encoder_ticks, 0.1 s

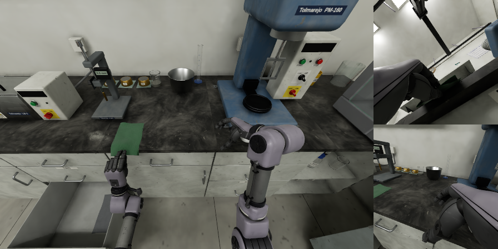R joints 39 -6 112 19 -101 22, 603 -135 931, 12 52 -84, 99 1 15, 78, tips 15 0 125, 25 93 126, 5 93 125, -11 40 66, -27 38 59. L joints 12 1 69 1 63 0, 595 280 820, 96 0 28, 28 0 -96, 0, tips 15 -38 126, 21 -54 126, 5 -53 127, -11 -40 66, -27 -38 59. Torso joints 255. Base. Head 0 46. Camera 241 0 1370, 70 0 -72, 0 -100 0
2495,1974,3321,2265,895,2303,78,15,0,125,25,93,126,5,93,125,-11,40,66,-27,38,59,2180,2060,2829,2058,2766,2053,0,15,-38,126,21,-54,126,5,-53,127,-11,-40,66,-27,-38,59,255,0,0,2048,2049,2569

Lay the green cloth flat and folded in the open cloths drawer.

2495,1974,3320,2265,895,2303,78,15,0,125,25,94,125,5,94,125,-12,40,65,-27,37,60,2174,2060,2854,2058,2736,2053,0,15,-42,125,20,-47,125,5,-50,125,-11,-40,66,-27,-38,60,255,0,0,2048,2049,2569
